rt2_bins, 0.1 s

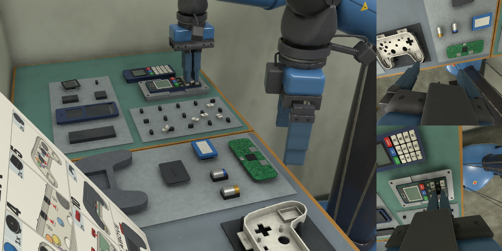R 357 -274 38, 0 0 -100, -93 38 0, 9. L 494 116 110, 0 0 -100, -71 -71 0, 94. Camera 959 420 448, -56 -65 -51, -76 65 1

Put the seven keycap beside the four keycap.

0 128 128 127 128 128 128 235 128 128 128 128 128 128 0
